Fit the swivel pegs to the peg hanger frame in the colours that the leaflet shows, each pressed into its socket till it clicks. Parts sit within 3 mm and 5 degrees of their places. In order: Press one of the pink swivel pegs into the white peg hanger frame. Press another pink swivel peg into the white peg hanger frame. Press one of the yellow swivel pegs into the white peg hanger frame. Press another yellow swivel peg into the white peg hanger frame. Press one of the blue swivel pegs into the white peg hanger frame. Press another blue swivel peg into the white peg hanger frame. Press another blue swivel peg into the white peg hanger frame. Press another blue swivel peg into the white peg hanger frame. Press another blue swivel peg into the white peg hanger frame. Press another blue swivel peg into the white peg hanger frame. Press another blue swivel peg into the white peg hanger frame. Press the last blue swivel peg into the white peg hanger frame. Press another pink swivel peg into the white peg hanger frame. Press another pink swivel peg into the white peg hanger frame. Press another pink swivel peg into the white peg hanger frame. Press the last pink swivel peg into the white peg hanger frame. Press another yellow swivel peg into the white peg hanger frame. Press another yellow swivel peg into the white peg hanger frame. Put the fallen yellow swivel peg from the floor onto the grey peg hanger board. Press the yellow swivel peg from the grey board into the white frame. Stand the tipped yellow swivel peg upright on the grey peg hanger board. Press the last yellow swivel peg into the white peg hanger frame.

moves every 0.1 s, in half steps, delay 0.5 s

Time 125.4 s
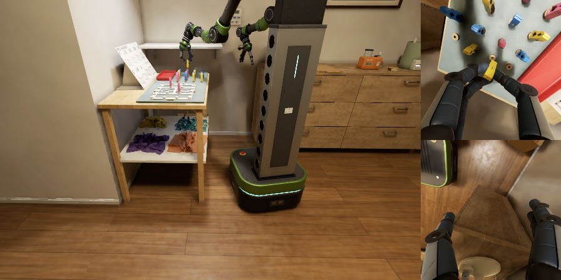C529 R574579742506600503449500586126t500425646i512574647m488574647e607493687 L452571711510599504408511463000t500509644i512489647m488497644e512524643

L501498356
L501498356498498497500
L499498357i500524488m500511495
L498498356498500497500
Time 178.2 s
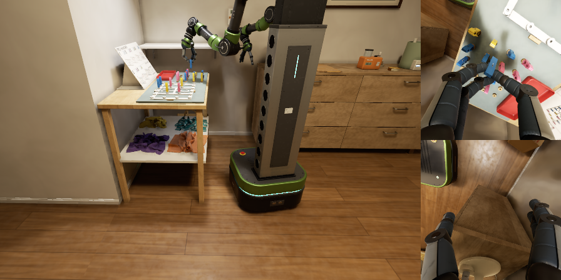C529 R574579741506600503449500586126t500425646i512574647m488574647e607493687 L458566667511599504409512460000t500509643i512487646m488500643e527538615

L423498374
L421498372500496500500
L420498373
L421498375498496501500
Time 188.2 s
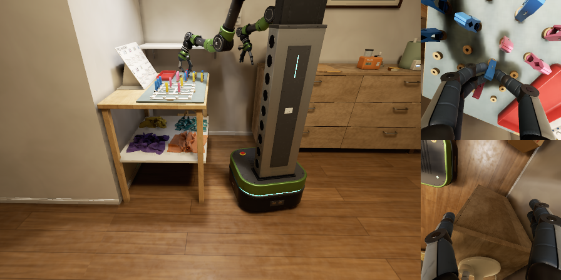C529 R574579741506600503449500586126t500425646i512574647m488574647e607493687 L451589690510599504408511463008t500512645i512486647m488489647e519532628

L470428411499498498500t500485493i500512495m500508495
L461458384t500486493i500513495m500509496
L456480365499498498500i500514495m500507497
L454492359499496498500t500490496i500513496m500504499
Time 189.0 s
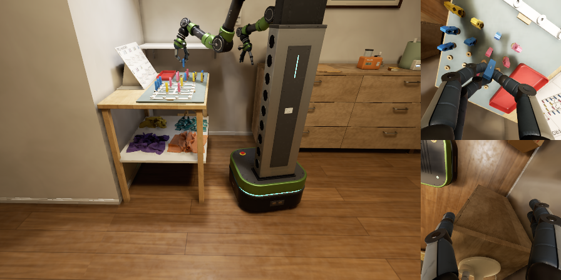C529 R574579741506600503449500586126t500425646i512574647m488574647e607493687 L446567675510599504408511462000t500508644i512486646m488496645e518533624

L450498357497496499500
L452498356
L452498356497496499500
L452498356m500502499
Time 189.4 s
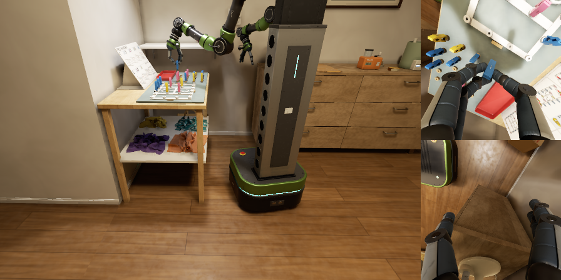C529 R574579741506600503449500586126t500425646i512574647m488574647e607493687 L437566649511599504409512460000t500508645i512486647m488496645e518536613

L452498356t500491496i500513495m500503499
L452498356500498500500t500492496i500512495m500502499
L453498358500496500500
L454502359t500492497
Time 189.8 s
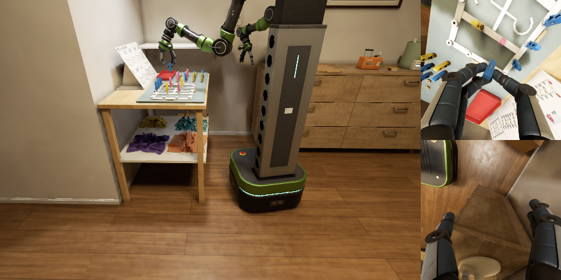C529 R574579741506600503449500586126t500425646i512574647m488574647e607493687 L428566626512599504410512458000t500508645i512486647m488496645e516536607

L456518370498496501500t500491496i500513494
L463538387i500514494m500502499
L475562418t500489495i500515494m500503499
L485576450t500488495i500516494m500504499
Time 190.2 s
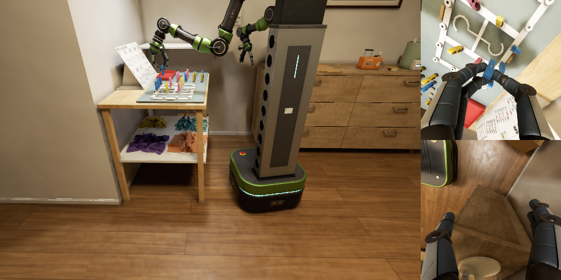C529 R574579741506600503449500586126t500425646i512574647m488574647e607493687 L420567602512599504411513457000t500508644i512486647m488496645e511535602

L493570476498500501500
L500554490t500489495i500516493
L502530496
L503514498
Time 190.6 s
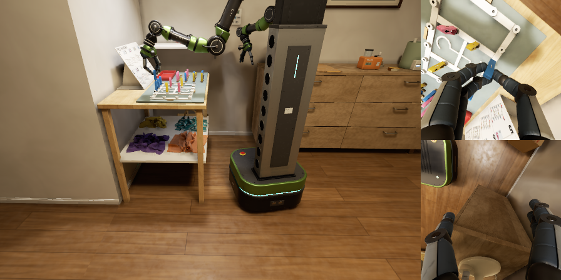C529 R574579741506600503449500586126t500425646i512574647m488574647e607493687 L414570585513599504411513456000t500508644i512486647m488497645e507533597

hold
hold
hold
L500502500501506502500
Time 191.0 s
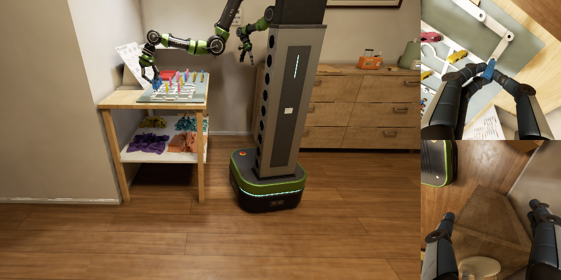C529 R574579741506600503449500586126t500425646i512574647m488574647e607493687 L412581580513599504411513456000t500507644i512486647m488497645e506533595

L498506501501510502500
L498510501i500517492m500502499
L499514498
L501516497
L502520499
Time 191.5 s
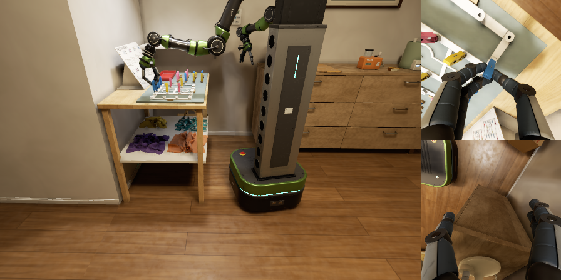C529 R574579741506600503449500586126t500425646i512574647m488574647e607493687 L412583580512599503411513456000t500507644i512486647m488497645e507533595

L502524499
L503528501
L504524499
hold
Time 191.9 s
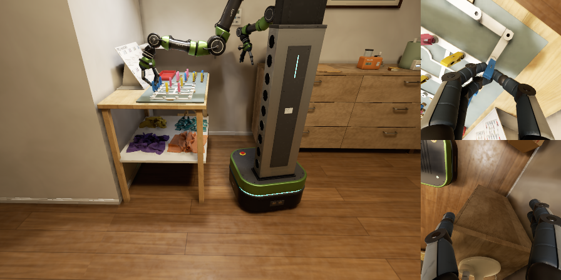C529 R574579741506600503449500586126t500425646i512574647m488574647e607493687 L412585580512599503409512459000t500507644i512486647m488497645e507533595

hold
hold
L504508499t500495498i500509497m500501500
L504504499t500501500i500501500m500501500
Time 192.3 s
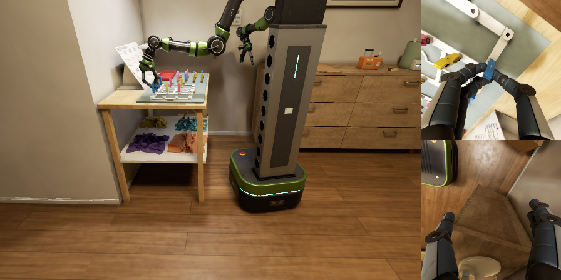C529 R574579741506600503449500586126t500425646i512574647m488574647e607493687 L411588581512599503409512459000t500507644i512486646m488497645e507533595

L504502499t500502500i500499500m500498500
L504496499t500503500i500498500m500497500
L503484498t500503500i500497500m500495500
L503468498t500510501i500492500m500486501
L504444502t500514501i500488500m500482501
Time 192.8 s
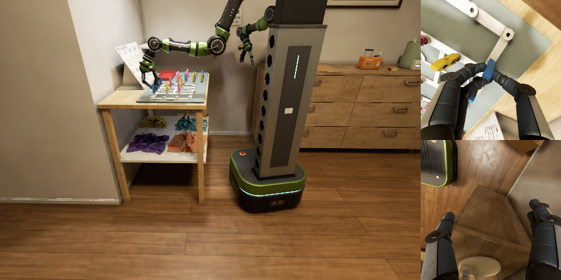C529 R574579741506600503449500586126t500425646i512574647m488574647e607493687 L411588580512599503409512459000t500507644i512485646m488497645e507533595

L510428510t500512501i500492500m500485501
L524430535i500498500
L541442559i500503501m500496501
L559464586502502499500i500503500
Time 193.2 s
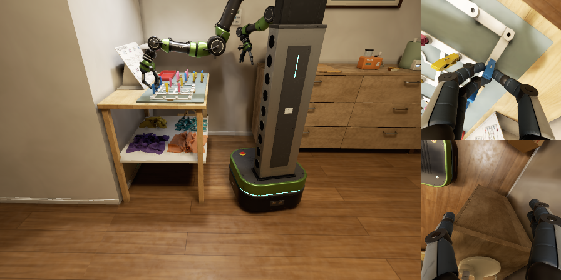C529 R574579741506600503449500586126t500425646i512574647m488574647e607493687 L412587580512599503409512459009t500512644i512481646m488491645e507533595

L570480605t500501500
L577492615
L579498618
L579498615500500500500
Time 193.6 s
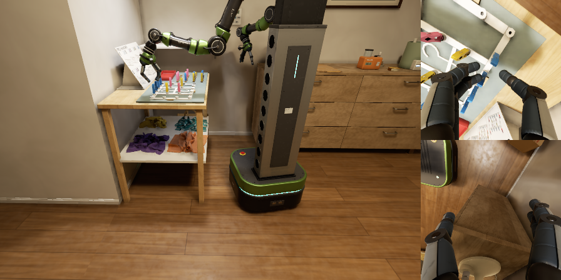C529 R574579741506600503449500586126t500425646i512574647m488574647e607493687 L414576585511599503409512459031t500524645i512474647m488477646e509534597

L579498615
L579498615
L579498618503502501500
L579500618
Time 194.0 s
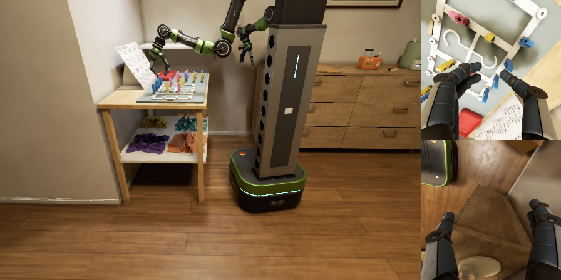C529 R574579741506600503449500586126t500425646i512574647m488574647e607493687 L424574601511599503409512460032t500525645i512476646m488476647e517537600

L579500618
L578498616
L578498616
L578498616
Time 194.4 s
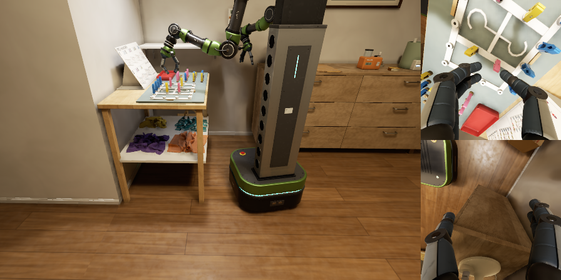C529 R574579741506600503449500586126t500425646i512574647m488574647e607493687 L438574623511599503409511460032t500525645i512476646m488476647e529539604

L579498618500502500500
L579498618
L579498618
L579498618503500501500
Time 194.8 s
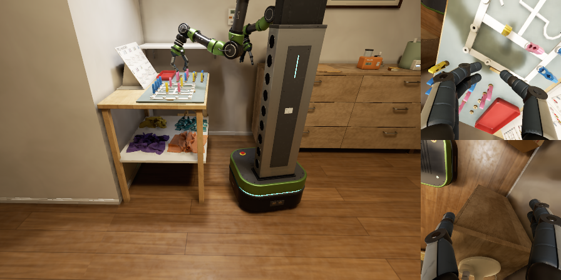C529 R574579741506600503449500586126t500425646i512574647m488574647e607493687 L451574643511599503409511461032t500525645i512476646m488476647e533540605

L578498616
L577502615
L573510605502502499500
L560528587
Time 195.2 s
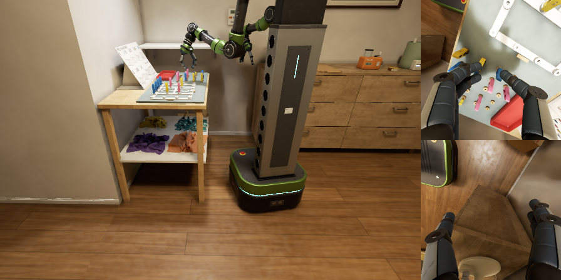C529 R574579741506600503449500586126t500425646i512574647m488574647e607493687 L462574660510599503408511462032t500525645i512476646m488476647e534540608

L545546561
L527560535
L513566515
L506556505
